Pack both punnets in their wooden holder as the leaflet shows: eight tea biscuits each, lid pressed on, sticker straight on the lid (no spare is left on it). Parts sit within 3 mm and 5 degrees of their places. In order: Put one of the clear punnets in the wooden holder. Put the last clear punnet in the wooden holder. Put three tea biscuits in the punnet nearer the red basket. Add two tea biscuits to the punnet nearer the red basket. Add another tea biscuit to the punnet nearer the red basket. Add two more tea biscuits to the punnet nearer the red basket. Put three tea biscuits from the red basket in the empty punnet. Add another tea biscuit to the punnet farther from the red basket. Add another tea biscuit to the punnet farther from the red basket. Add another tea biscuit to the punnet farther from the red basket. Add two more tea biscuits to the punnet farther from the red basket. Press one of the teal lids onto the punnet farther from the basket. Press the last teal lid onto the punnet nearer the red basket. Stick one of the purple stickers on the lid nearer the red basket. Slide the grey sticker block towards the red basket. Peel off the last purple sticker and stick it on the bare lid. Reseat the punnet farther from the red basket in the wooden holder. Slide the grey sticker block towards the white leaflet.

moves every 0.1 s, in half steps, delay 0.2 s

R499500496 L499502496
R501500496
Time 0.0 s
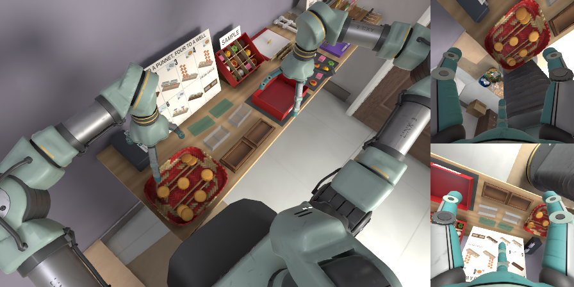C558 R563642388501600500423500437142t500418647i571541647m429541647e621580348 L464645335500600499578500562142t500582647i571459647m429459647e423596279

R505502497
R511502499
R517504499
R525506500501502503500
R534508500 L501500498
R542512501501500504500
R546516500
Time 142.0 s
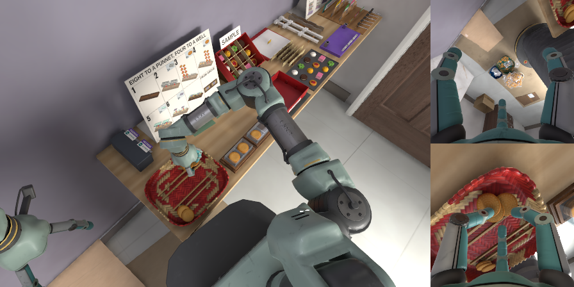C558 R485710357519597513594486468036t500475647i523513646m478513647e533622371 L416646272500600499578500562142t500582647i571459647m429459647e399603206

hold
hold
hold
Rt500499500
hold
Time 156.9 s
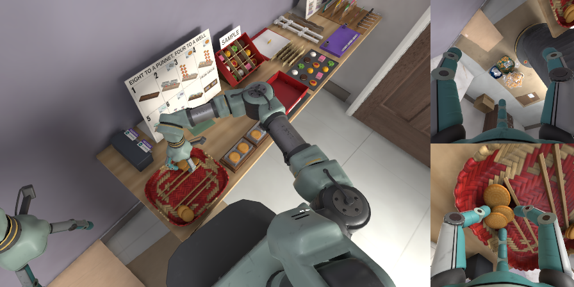C558 R478713359512599493479495402049t500468647i527516647m471518647e538636373 L416646272500600499578500562142t500582647i571459647m429459647e399603206

Rt500507498i494496498m507494498
Ri496497499
hold
hold
hold
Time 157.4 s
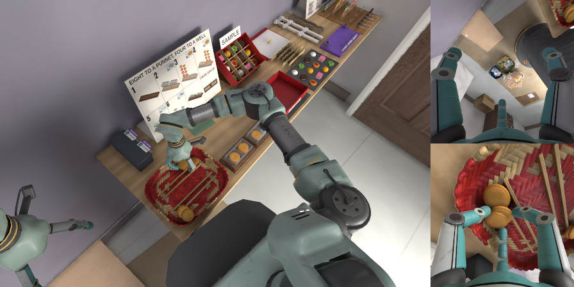C558 R478713358512599493479495402045t500468646i524514646m473517646e538636373 L416646272500600499578500562142t500582647i571459647m429459647e398603206

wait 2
R503504499
R501504496m502496499
R499504491
R496504486497500501500
R493504483
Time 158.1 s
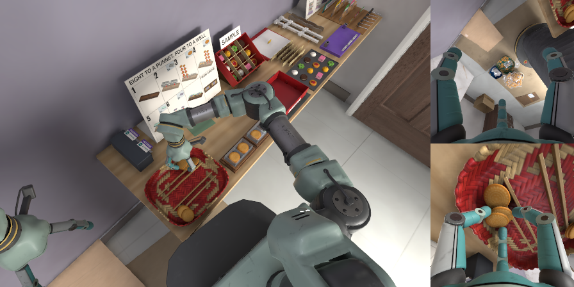C558 R478713358512599493479496402043t500469646i524514646m475515646e538636373 L416646272500600499578500562142t500582647i571459647m429459647e399603206

R493504481
R496504480
R498504480498500499500
R498506480i497496499
R498506479
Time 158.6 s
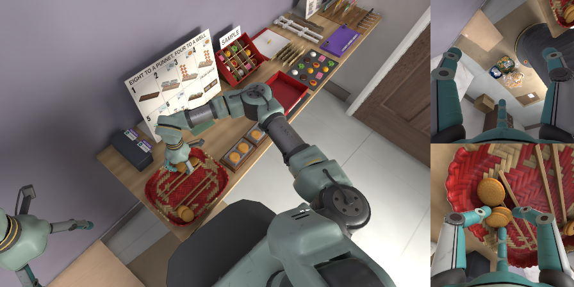C558 R476713355511599492479494402043t500469646i524514646m474515646e537637372 L416646272500600499578500562142t500582647i571459647m429459647e398603206

R498506479498500499500
R499506477
R501504477
R501504477499500502500
R503504478501500503500
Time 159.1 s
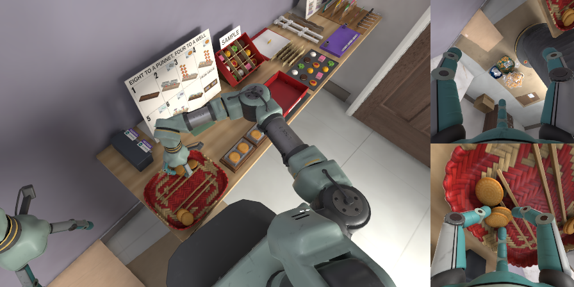C558 R475713352511599491479494402043t500469646i524514646m474515646e536637372 L416646272500600499578500562142t500582647i571459647m429459647e398603206

R502502480
R502502480504500506500
R502500480506498508500
R504500482506500508500i498496499
R504500487506500506500
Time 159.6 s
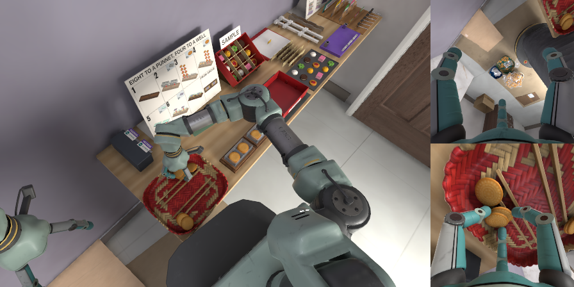C558 R475713348509599493479495402043t500469646i524514646m474515646e536638372 L416646272500600499578500562142t500582647i571459647m429459647e398603206

hold
hold
hold
R503502499
hold
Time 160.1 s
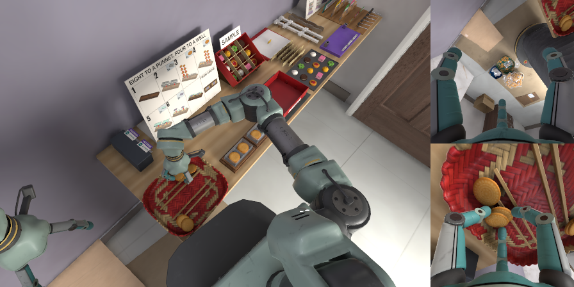C558 R475713346506600496479497402043t500469646i524513646m474515646e537638372 L416646272500600499578500562142t500582647i571459647m429459647e398603206

hold
Rt500503499i499498499m502499499
Rt500501500i499500500m501500500
Rt500498500i501501500m499501500
Rt500497500i503501500m497501500
R503502499t500496500i504502500m496502500
hold
Rt500499500i503502500
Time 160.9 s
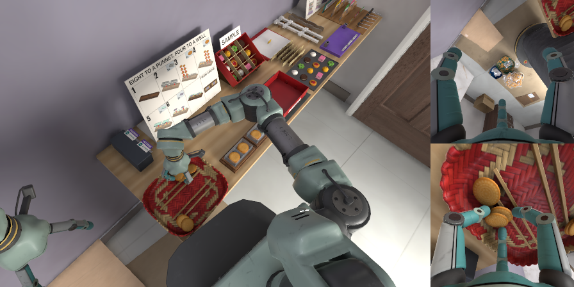C558 R475713346506600496479497402047t500466646i525514646m473515646e537638372 L416646272500600499578500562142t500582647i571459647m429459647e399603206

Ri503502500
Ri503502500m499501500
Rm499501501
hold
hold
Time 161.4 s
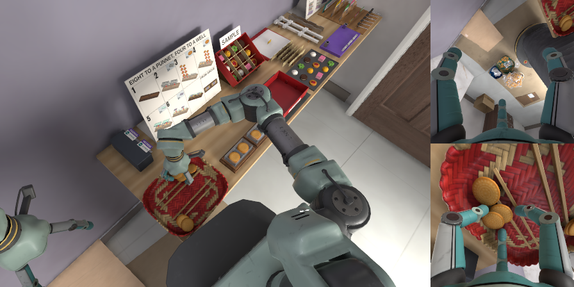C558 R475713346506600496479497402053t500464646i530517646m470517646e537638372 L416646272500600499578500562142t500582647i571459647m429459647e399603206

R502500501498500499500i501500501
R502500501497500497500
R499500502492498493500
R497500501489498488500
R497500503486498485500
R496500505483498482500
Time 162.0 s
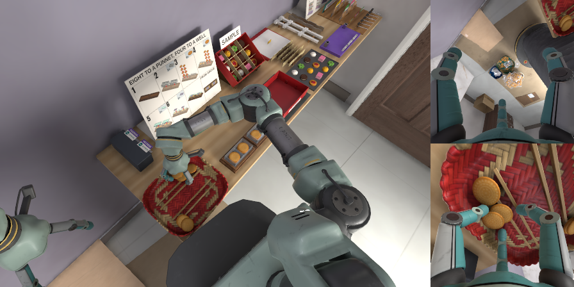C558 R475713346509599492480494402056t500464646i532518647m469518647e535638372 L416646272500600499578500562142t500582647i571459647m429459647e399603206

R496500505481498479500
R496500505481496479500
R497500503485498482500
R499500504489498488500
R499504502
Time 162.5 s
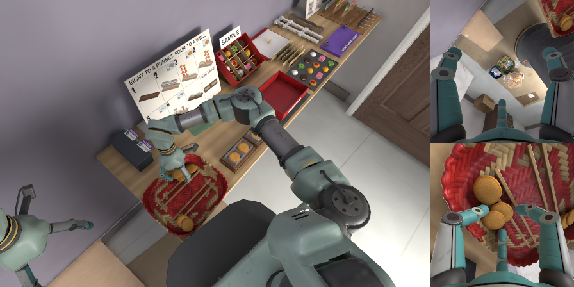C558 R474712347521596482480486403056t500464646i532518647m469518647e530637369 L416646272500600499578500562142t500582647i571459647m429459647e399603206

R502506501497500497500
hold
hold
hold
Rt500504500i496498500m504498500
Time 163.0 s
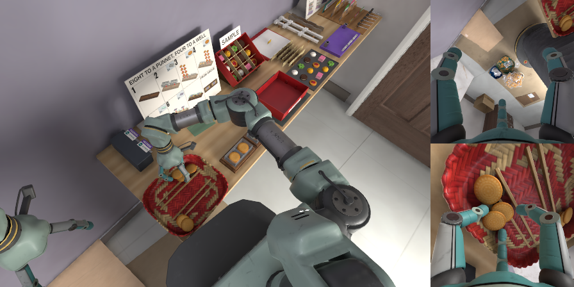C558 R474713347526594478480483404056t500464646i532518647m469518647e527638367 L416646272500600499578500562142t500582647i571459647m429459647e399603206

Ri495498500m505497500
Rt500504500i495498500
Rt500501500i498499499m502498499
Rt500504499i495497498m505496498
Rt500506498i494497497m507495497
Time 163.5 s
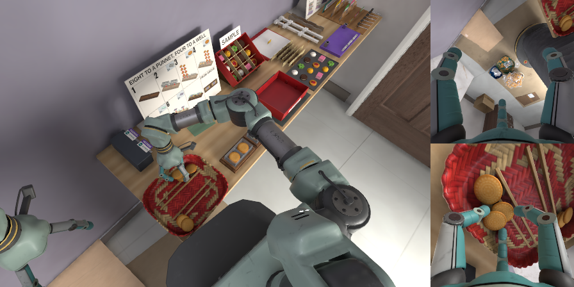C558 R474713347526594478480484404049t500466647i527516647m472517647e527638367 L416646272500600499578500562142t500582647i571459647m429459647e399603206

Rt500507498i494497498m507494497
Rm506494498
Rm505493498
hold
hold
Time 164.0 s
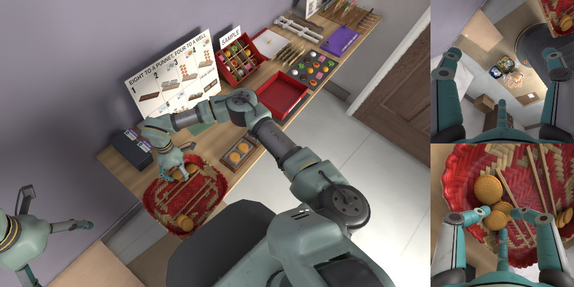C558 R474713347526594478480484404043t500468646i520512644m474518646e527638367 L416646272500600499578500562142t500582647i571459647m429459647e399603206

R503500499
R503498499
R504496499
R504494499m504492498
R504492499
R504492499
R504492499
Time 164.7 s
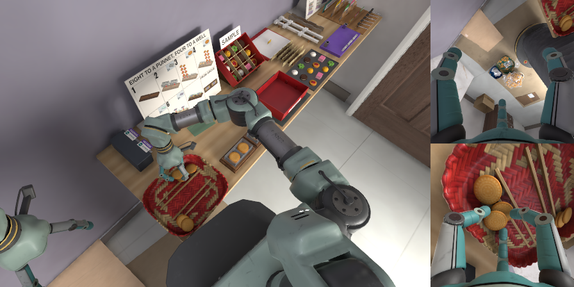C558 R474712347526594478480484404043t500468646i520512644m473517646e527637368 L416646272500600499578500562142t500582647i571459647m429459647e399603206

hold
hold
hold
R503500499
hold
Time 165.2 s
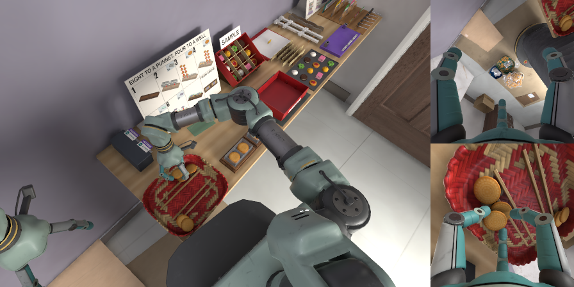C558 R475711347526594478480484404043t500468646i520512644m473517646e527637368 L416646272500600499578500562142t500582647i571459647m429459647e399603206

hold
R504498499
R505496497503500503500
R509490499506500506500
R511484497512500510500m504492498
R513476498515500513500
R516472497516500516500
R516470497518500516500
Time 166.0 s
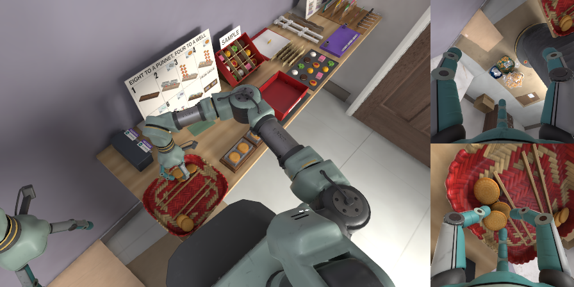C558 R475709347523596482480487403043t500467646i520512644m473517646e530634370 L416646272500600499578500562142t500582647i571459647m429459647e399603206

R518470495518500516500
R516470497518500516500
R514474496514500515500
R511480497511500512500
R509488497508500507500
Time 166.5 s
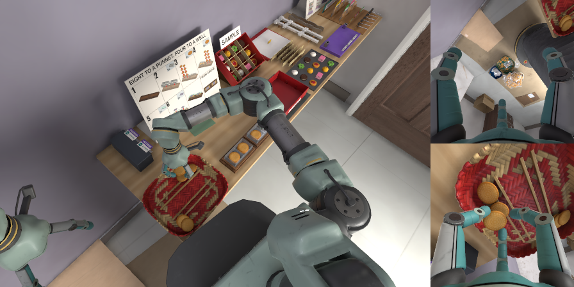C558 R478703347512599494481496402043t500467646i520512644m472517646e537630373 L416646272500600499578500562142t500582647i571459647m429459647e399603206

R506494500
R504498499
hold
hold
R508502502
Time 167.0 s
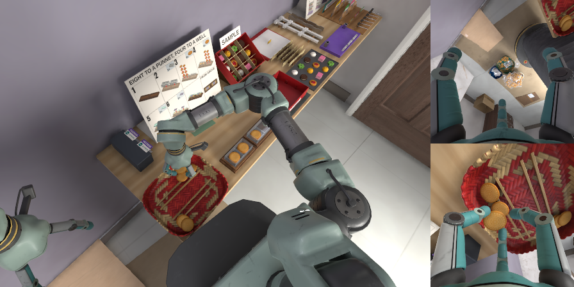C558 R479701347508600499481500402043t500467646i520512644m472517646e538629373 L416646272500600499578500562142t500582647i571459647m429459647e399603206

R513502504
R524502512
R536502520
R551502531
R563500539
R571500546
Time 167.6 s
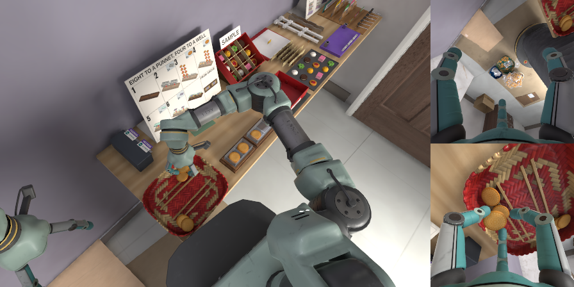C558 R482701349508600499481500402043t500467646i520512644m472517646e543628375 L415646272500600499578500562142t500582647i571459647m429459647e398603206

R576500550
R578500550
R581500549
R581502549
R581502549
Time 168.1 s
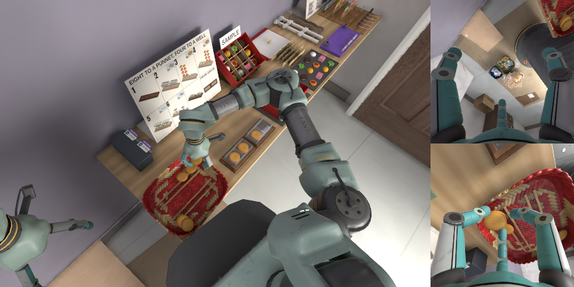C558 R494701357508600499481500402043t500467646i520512644m472517646e556627378 L416646272500600499578500562142t500582647i571459647m429459647e398603206

R583502550
R583502550e580486498
R583502550
R581500549
R583502550
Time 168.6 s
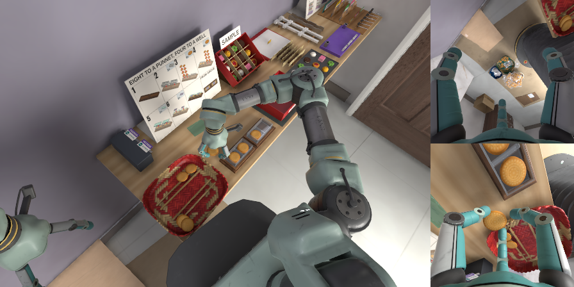C558 R512701368508600498481500402043t500467646i520512644m472516646e577625379 L416646272500600499578500562142t500582647i571459647m429459647e398603206

R582502552
R580504551
R580504551
R580502551
R580502551
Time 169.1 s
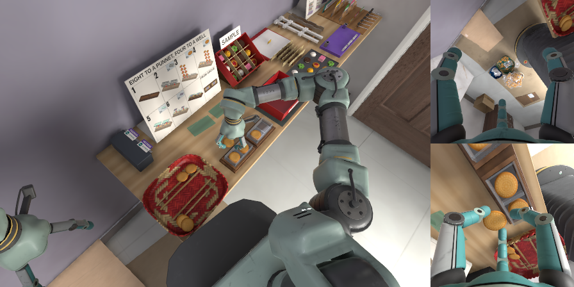C558 R527701378508600498481500402043t500467646i520512644m472516646e593624376 L416646272500600499578500562142t500582647i571459647m429459647e398603206

R581502549
R583502550
R583502550
R580500551
R580500551
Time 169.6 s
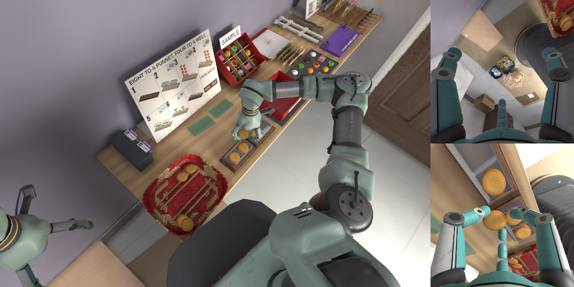C558 R543701389508600498481500402043t500467646i520512644m472516646e606625372 L416646272500600499578500562142t500582647i571459647m429459647e398603206

R578500550
R571500546
R563502539
R551502531
R541506524
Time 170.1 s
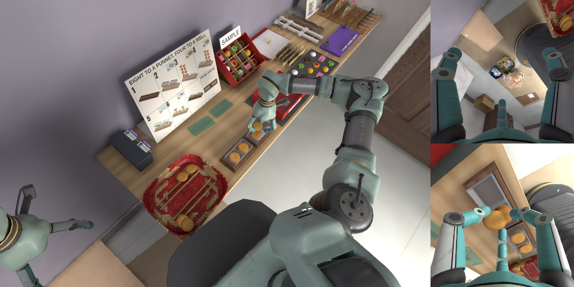C558 R558701399508600498481500402043t500467646i520512644m472516646e615625367 L416646272500600499578500562142t500582647i571459647m429459647e398603206

R529510515
R520516509
R511520504
R506518502
R502514501502500501500
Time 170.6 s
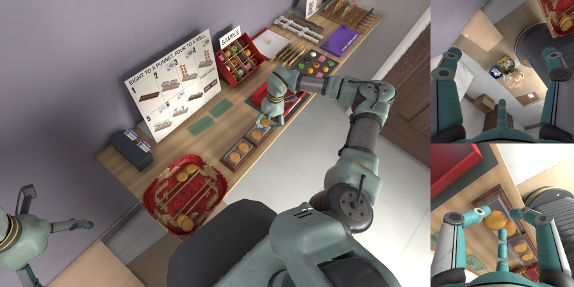C558 R565702403508600498481500402043t500468646i520512644m472516646e617626366 L416646272500600499578500562142t500582647i571459647m429459647e398603206

R501508498
hold
hold
hold
hold
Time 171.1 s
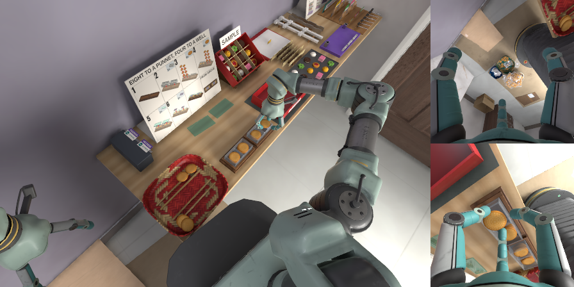C558 R565704403508600499481500402043t500468646i520512644m472516646e617626366 L416646272500600499578500562142t500582647i571459647m429459647e398603206

hold
R499500497
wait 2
Rt500503499m503497499
Rt500499500m501500500
R501502498t500498500i501501500m499501500
Rt500497500i503502500m497501500
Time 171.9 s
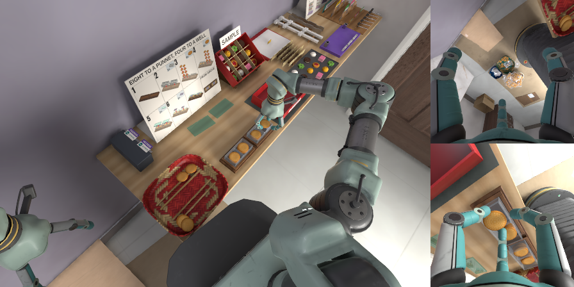C558 R565704403508600499481501402044t500467646i520512644m472517646e617626366 L416646272500600499578500562142t500582647i571459647m429459647e398603206

Rt500497500i504502500m496501500
hold
Rt500499500i507504501
Ri507504502
Ri507504502
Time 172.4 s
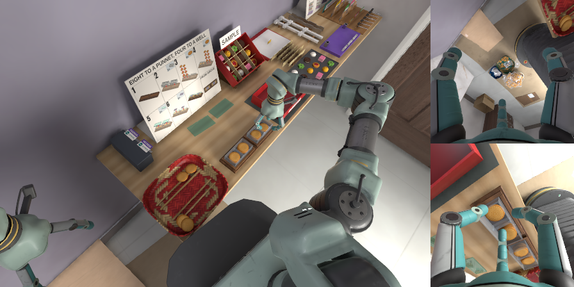C558 R565704403508600499481501402052t500463646i525515644m468518646e617626366 L416646272500600499578500562142t500582647i571459647m429459647e398603206

hold
hold
R501494498
R499486497500498500500
R494480494
R483478486497498501500
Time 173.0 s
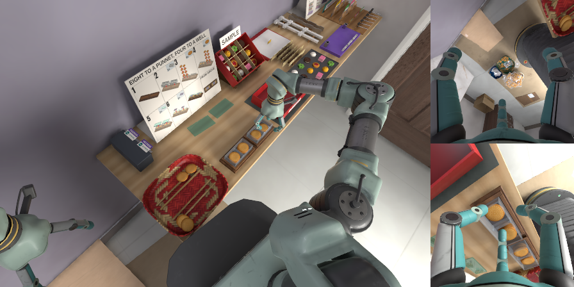C558 R565704403508600499481500402057t500463646i531518646m468518646e617626366 L416646272500600499578500562142t500582647i571459647m429459647e398603206

R467482477497496501500
R450490467497494503500
R431496455497494503500
R417500446497494503500
R408502439497494503500
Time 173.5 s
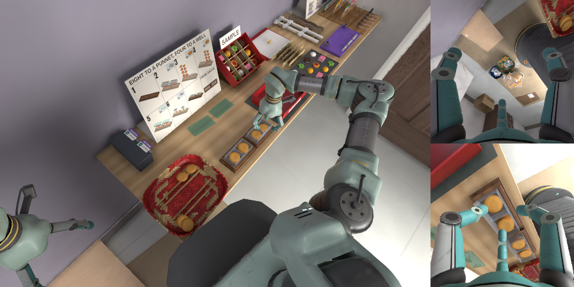C558 R559700399507600498484499401057t500463646i531518646m468518646e615625368 L416646272500600499578500562142t500582647i571459647m429459647e398603206

R402504437497492503500
R399504434495492503500
R399504434495492503500e419498531
R397504434495492503500
R398504432497492503500
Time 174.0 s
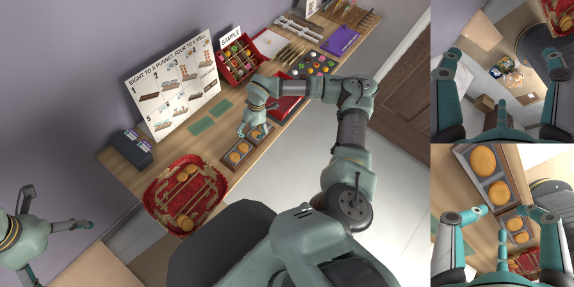C558 R543700389505600496488497401057t500463646i531518646m468518646e605626372 L416646272500600499578500562142t500582647i571459647m429459647e398603206

R398504432497492503500
R397504434497492503500
R399504434495492503500
R399502436494492504500
R399502434494492504500
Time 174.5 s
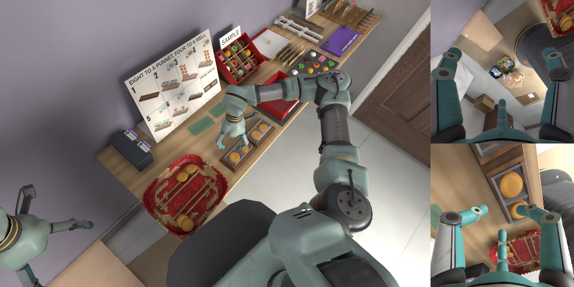C558 R520701375504600494494494400057t500463646i531518646m468518646e584627378 L416646272500600499578500562142t500582647i571459647m429459647e398603206

R397502434496492505500
R397502434497492503500
R401502435497492503500
R408502439497494503500
R417504446497494503500
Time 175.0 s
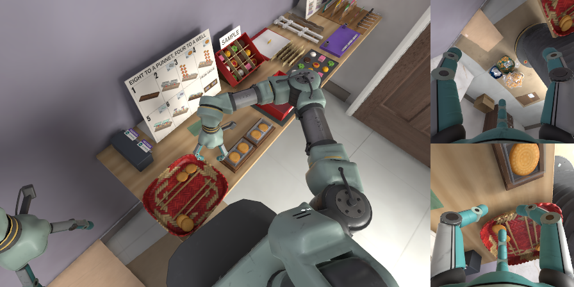C558 R501701363503600491499491400057t500463646i531518646m468518646e568629379 L416646272500600499578500562142t500582647i571459647m429459647e398603206

R431506455497494503500e422504488
R445510463
R462518473
R476526482499498502500
R487534489 L504500499
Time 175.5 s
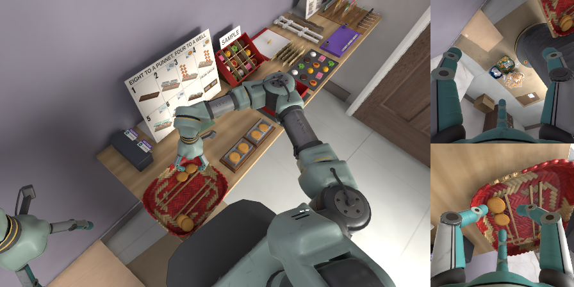C558 R484702352502599489504489401057t500463646i531518646m468519646e549631377 L415646272500600499578500562142t500582647i571459647m429459647e399604206

R495540496
R499538504
R501532509
R501522515
R502512521
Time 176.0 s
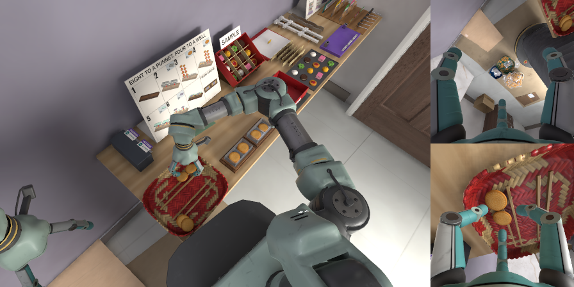C558 R481708351501599489505489401057t500463646i531518646m468518646e547635376 L416646272500600499578500562142t500582647i571459647m429459647e399603206

R502504526
R502502526
R502500526
R502500528
R502500528
